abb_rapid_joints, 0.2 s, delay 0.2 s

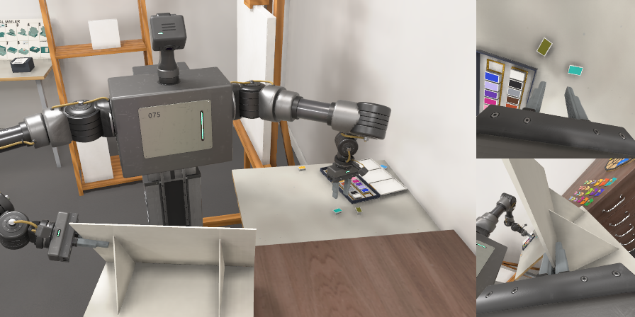R joints 83 82 -103 125 -11 31 -83, 418 -247 1065, 18 95 -27, 81 -30 -50, 3. L joints 95 40 116 124 64 -14 -63, 153 587 856, 3 1 -100, 14 -99 0, 38. Torso joints 754. Base. Camera 1306 -180 1798, -82 26 -51, 30 95 0
T_ROB_R: MoveAbsJ [83.0,81.6,-102.6,124.6,-10.8,31.4,-83.4], vmax, fine, tool0;
T_ROB_R: g_MoveTo 2.8;
T_ROB_L: MoveAbsJ [95.1,40.2,116.3,124.0,64.4,-13.8,-62.6], vmax, fine, tool0;
T_ROB_L: g_MoveTo 38.2;
Set_torso [754.4];
Set_base [0.0,0.0,0.0];

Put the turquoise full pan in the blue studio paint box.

T_ROB_R: MoveAbsJ [82.6,81.8,-102.7,124.7,-9.7,31.6,-83.5], vmax, fine, tool0;
T_ROB_R: g_MoveTo 0.2;
T_ROB_L: MoveAbsJ [91.9,30.8,120.2,124.6,62.7,-15.7,-51.2], vmax, fine, tool0;
Set_base [0.1,0.0,0.0];
